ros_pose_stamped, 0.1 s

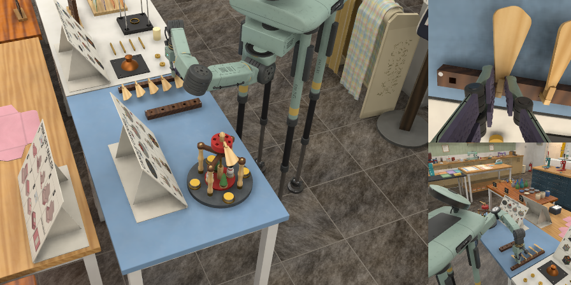R 338 -373 49, -2 -5 -100, 93 -37 0, 12. Base. Camera 1786 846 1430, -59 -41 -70, -58 81 2
pose: {position: {x: 0.3376, y: -0.3728, z: 0.0493}, orientation: {x: 0.827, y: 0.562, z: -0.022, w: 0.016}}
gripper: {position: 0.0116}
base: {forward: 0.0000, left: 0.0000, turn_left: 0.000}

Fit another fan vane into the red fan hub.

pose: {position: {x: 0.3376, y: -0.3728, z: 0.0513}, orientation: {x: 0.827, y: 0.562, z: -0.022, w: 0.016}}
gripper: {position: 0.0080}
base: {forward: 0.0001, left: 0.0001, turn_left: 0.000}
